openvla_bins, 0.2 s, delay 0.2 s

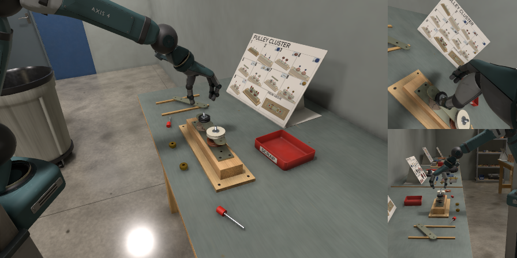R 28 -102 830, 7 85 52, 89 -28 35, 56, tips 15 11 125, 21 82 126, 4 82 125. Base. Camera 505, -7 -86 -51

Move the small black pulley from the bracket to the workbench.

129 133 129 127 128 129 147 128 128 128 128 128 128 128 128 128 128 128 128
